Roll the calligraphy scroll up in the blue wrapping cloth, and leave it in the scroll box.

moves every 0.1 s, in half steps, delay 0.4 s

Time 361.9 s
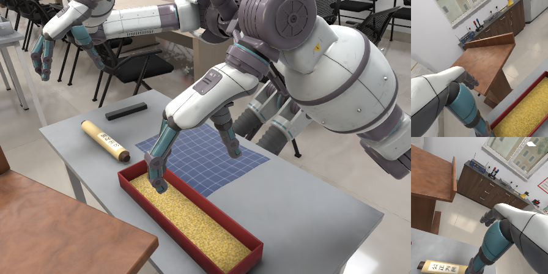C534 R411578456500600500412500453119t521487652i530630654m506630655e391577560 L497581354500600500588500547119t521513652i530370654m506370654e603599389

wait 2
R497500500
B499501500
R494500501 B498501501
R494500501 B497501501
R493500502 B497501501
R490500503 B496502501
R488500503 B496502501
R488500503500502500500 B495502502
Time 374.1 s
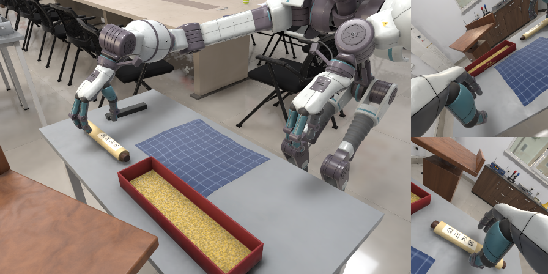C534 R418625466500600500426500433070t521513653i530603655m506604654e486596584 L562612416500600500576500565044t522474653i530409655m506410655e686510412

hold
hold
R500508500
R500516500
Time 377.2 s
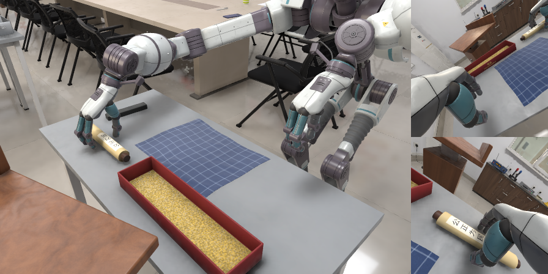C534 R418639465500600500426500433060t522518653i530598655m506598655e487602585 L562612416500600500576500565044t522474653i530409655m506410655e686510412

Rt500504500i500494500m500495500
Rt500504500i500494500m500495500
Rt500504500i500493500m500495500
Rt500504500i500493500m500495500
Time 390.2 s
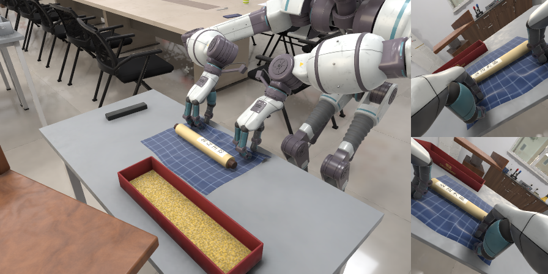C534 R497642490500600499424500435015t522539653i530573654m506576654e492611618 L533642448499600500576501565018t521462653i530423654m506424654e642548400

Rt500505500i500494500m500496500 Lt500497500i500507499m500505500
Rt500505500i500494499m500495500 Lt500497500m500505500
R500504500t500505500i500494499m500495500 Lt500496500i500504500m500505500
Rt500505500m500495500 Li500504500m500505500
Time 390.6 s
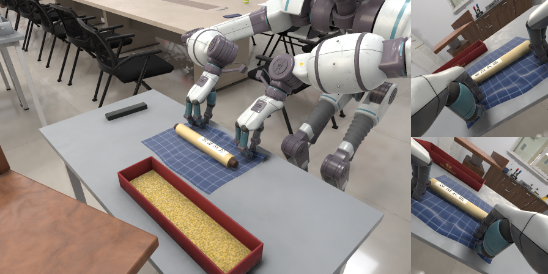C534 R497642490500600500424500435006t521543653i530567655m506570654e492611618 L533642448499600500576501565008t521458653i530428655m506430654e642548400

R500504500t500506500m500495500 Lt500496500i500505500m500505500
Rt500504499m500499500 Lt500495500i500505500
Rt500507498i499493498m500499499 Lt500495500i500505499
R500502500t501516495i499488496m500496498 L500504497t500493500
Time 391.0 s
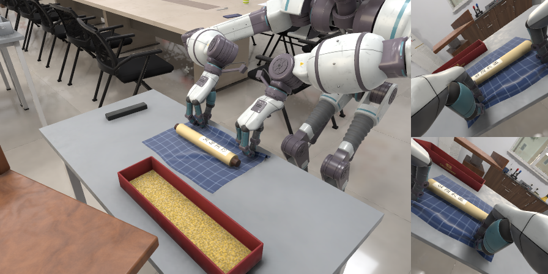C534 R498641490500600500424500435000t522546654i530564655m506565654e492611618 L534642448500600500576500564001t521456653i530433655m506436654e642548400

R502498501t502526490i498481492m500493496 L501500498t500494498i500505498m500501499
R500492503t504532487i498478490m501492496 L503496500t501483494i499513495m500505497
R502490504i500477490 L504492501t503473489i499520492m501508496
R505490504t505531487 L505490504t503469487i498522490m501509495
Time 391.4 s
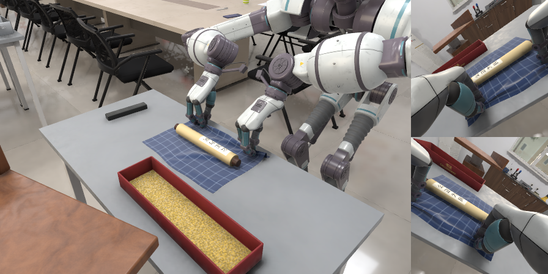C534 R498641490500600500424500435000t521547654i530564655m506562654e492611618 L534641448500600500576500564000t521454654i530436655m506439655e642548400

R506492505m500492496 L506492505m501508496
R508494506 L508494506i493519491
R510496507 L511496508
R513496510 L513498510i495521491
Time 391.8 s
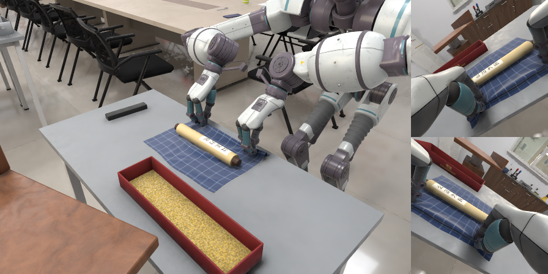C534 R498640491500600500424500435000t521548654i530564655m507561654e491610619 L534640449500600500576500565000t523451654i535438655m506442653e643547400

R513498512 L514498511
R515500514 L516500512
R515500514 L516498509e507506498
R514500511 L514500508
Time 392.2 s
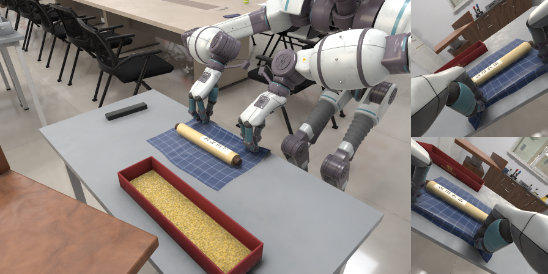C534 R500639493500600500424500435000t521548654i529564655m506561654e492610620 L536639450500600500576500565000t522451653i532436655m506442653e643546400

R514500508 L513500510
R511500506 L508500509
R505500504
hold
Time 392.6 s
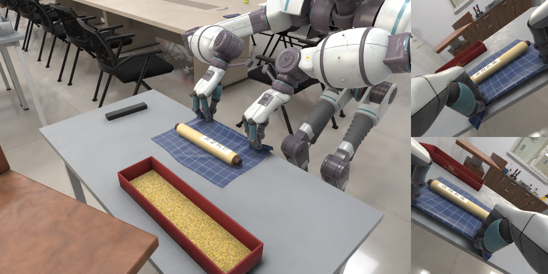C534 R503638495500600500424500435000t521548654i529564655m506561654e492609621 L539639452500600500576500565000t522451653i534438655m506441654e644547400

hold
R500500500
hold
hold
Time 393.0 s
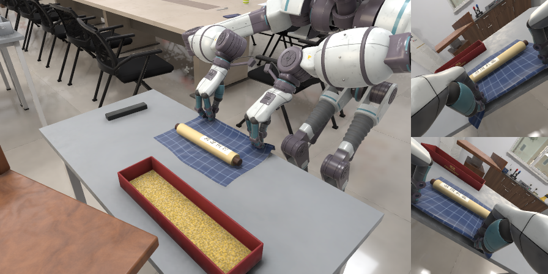C534 R505639496500600500424500435000t521548654i529564655m506561654e492610622 L541639454500600500576500565000t521451653i534439655m506441654e645547399

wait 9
R497494498 L498494499
R494486495503500500500 L495486496
R492482494e491486488 L494480495
R492480494501500498500 L492480494501500498500
R490478493501500498500 L490480493
R487480490 L489478492501500498500
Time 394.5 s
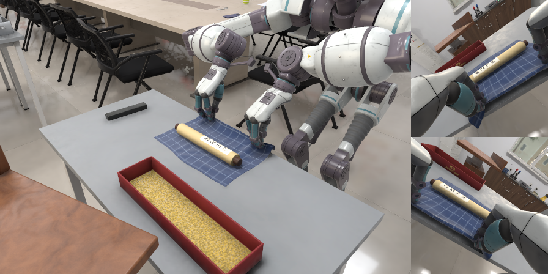C534 R504637496500600500424500435000t521548654i529564655m506561654e492609621 L540637454500600500576500565000t521451653i534439655m506441654e645546400

R486480489501500498500 L487478490502500497500
R484478488502500497500 L486478489
R482480487 L484480488501500498500
R482482484503500500500 L482482487501500498500
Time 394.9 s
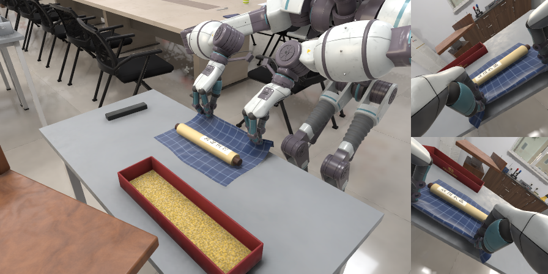C534 R503633494501600501424502435000t521548654i529564655m506561654e491607619 L539633452501600500576499565000t521451653i534439655m506441654e645544400

R481480483504500498500 L479480484502500497500
R477480480 L479480481
R476482479502500497500 L476480479504500498500e499498502
R474482478e493488477 L473482477504500498500e496500502
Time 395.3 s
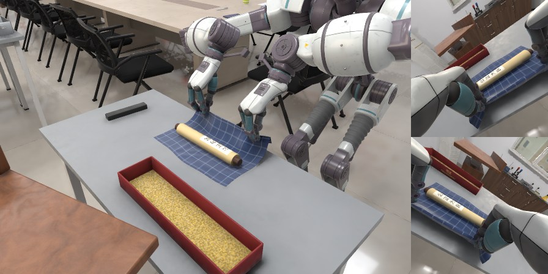C534 R499629491502600503424504435000t521548654i529564655m506561654e489605614 L535628450503600502576497565000t521451653i534439655m506441654e645540401

R473484477502502497500e493486477 L472484474502500497500e492498501
R471486475502500497500 L473486477502500497500
R471492478502500497500 L473494477504500495500
R471496478502500497500 L470498477504500495500
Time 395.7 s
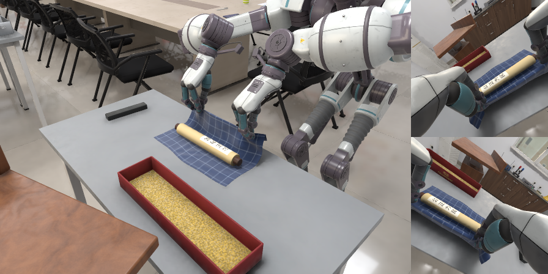C534 R494625487505600505424507435000t521549654i529565655m506561654e487603609 L530624445505600505576493564000t521451653i534439655m506441654e644539401

R470500477502500497500 L471502478502500497500
R470504477502500497500 L473508477502500497500
R471508475504500495500 L473510477502500497500
R473512477504500495500 L473510477502500497500
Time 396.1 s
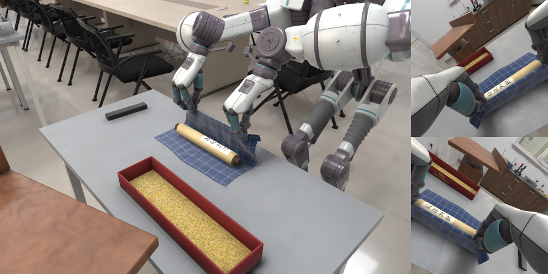C534 R488622482508599508424511436000t521549654i529565655m506561654e487602603 L524622440508599507576489564000t521451653i534439655m506441654e641538402

R474514478502500497500 L476512479504500498500e484516501
R477514480502500497500 L479512481504500498500e484518501
R481514483502500497500 L482514484504500495500e483514502
R482516487502500497500e499496484 L484514485504500495500
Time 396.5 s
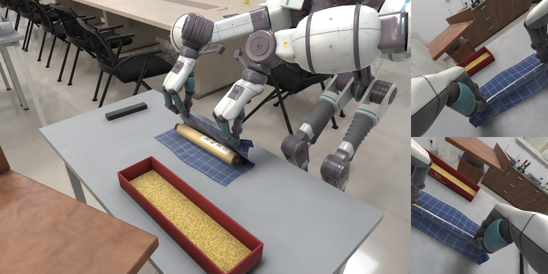C534 R482624477511599511425516436000t521549654i529565655m506561654e486602598 L518624435511599509576485564000t521451653i534439655m506441654e636539403

R482516487502500497500 L484516488502500497500
R484518488502500497500 L486518489502500497500
R487522490502500497500 L490522490502500497500e488522499
R489520492502502497500 L492520491502500497500e492526497
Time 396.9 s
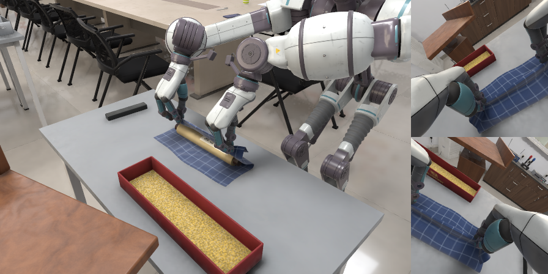C534 R477627473514598513425519436000t521549654i529565655m506561654e486602593 L514627432515598513575481563000t521451653i534439655m506441654e633543404

R490518493502500497500 L493518492502500497500e494530495
R494516495 L493514492e495530496
R495510496501500498500 L496510495501500498500e497520498
hold
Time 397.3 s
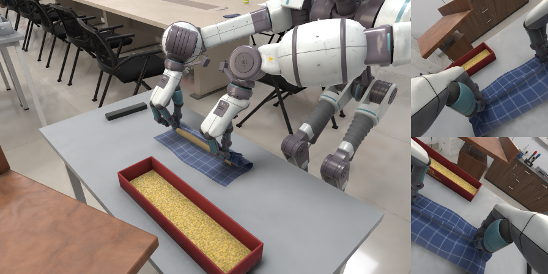C534 R474631471517597515426523437000t521549654i529565655m506561654e487603591 L512631430517597515574477563000t521451653i534439655m506441654e630546404

hold
hold
hold
L500500500
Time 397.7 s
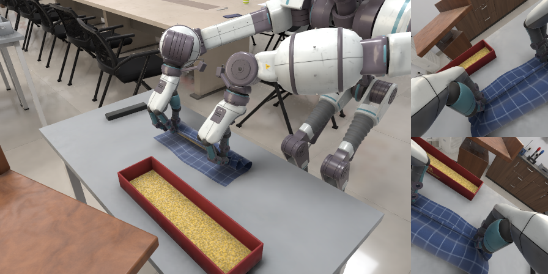C534 R473633470519597516426525437000t521549654i529565655m506561654e487603589 L511633429519597516574476563000t521451653i534439655m506441654e629550403

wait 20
R500502500 L498502499
R498506499 L497504498
R497508498 L498508496e500516497
R497508498 L498508496
R497508498 L498510496
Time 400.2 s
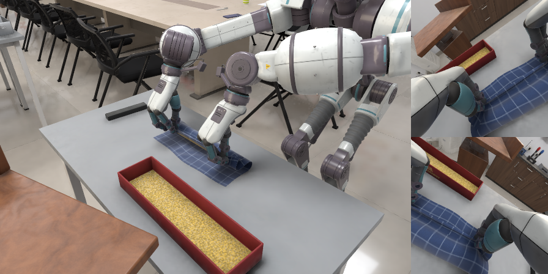C534 R473633470519597516426525437000t521549654i529564655m506561654e487603589 L511633429518597516574476563000t521451653i534439655m506441654e629550403

R497502498499500502500 L495502496
R498502499 Le501510498
L500502500
hold
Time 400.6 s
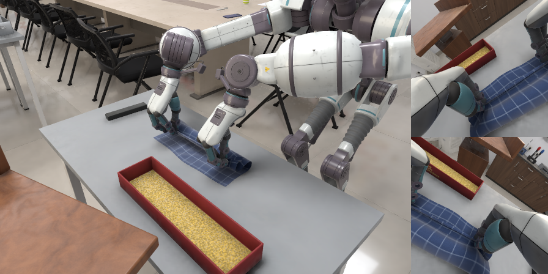C534 R473635469519597516426525437000t521549654i529564655m506561654e487605589 L510635428519597516574476563000t521451653i534439655m506441654e629553403

hold
R497500498 L497500498
R494500495t503523490i500483493m500497497 L494500495t503478491i495513494m501503497e498514499
R490500493t502503496i500502498m500511500 L490500493t501498497i497497499m500488500e497532498
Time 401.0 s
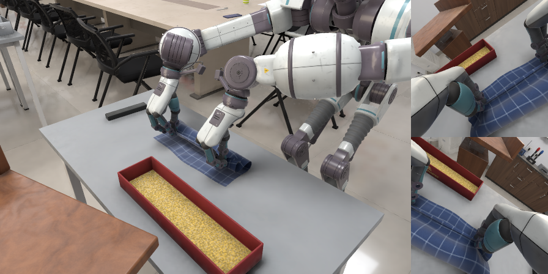C534 R473635469518597516426524437000t521549654i529564655m506561654e487604589 L510635428518597516574476563000t521451653i534439655m506441654e629554403

R487500490t500484500i499519500m500520501 L487502490t501517500i498479501m500477501e498544496
R484498488t500478501i499518499m500525502 L485498486t502522501i499475501m500473502e497550498
R487496488t500479501i499520499 L487498488t501521501i499480500m500482501e497554498
R488486489499500502500t500490500i500510500 L487488490498500503500t500509500i500490499m500493500e498544499
